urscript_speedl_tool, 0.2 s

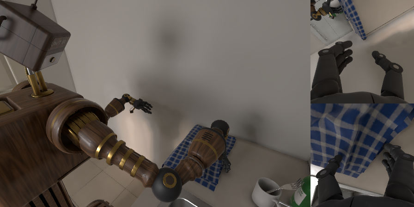R 281 635 530, 1 100 -3, 100 -1 0, 106, tips 0 -62 145, 23 61 147, 0 61 147, -23 61 147. L -58 587 1034, 84 28 -46, 4 82 56, 49, tips 0 34 145, 23 -33 147, 0 -32 147, -23 -33 147. Camera 1569, -1 45 89, 100 2 0

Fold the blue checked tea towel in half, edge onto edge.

speedl(in_tool([-0.004, -0.003, 0.028, 0.04, -0.01, 0.00]), a=5) # right
rq_move(42) # right
set_thumb([0.000, 0.000, 0.000]) # right
set_index([0.000, 0.000, 0.000]) # right
set_middle([0.000, 0.000, 0.000]) # right
set_ring([0.000, 0.000, 0.000]) # right
speedl(in_tool([0.000, 0.000, 0.000, 0.00, 0.00, 0.00]), a=5) # left
rq_move(155) # left
set_thumb([0.000, 0.000, 0.000]) # left
set_index([0.000, 0.000, 0.000]) # left
set_middle([0.000, 0.000, 0.000]) # left
set_ring([0.000, 0.000, 0.000]) # left
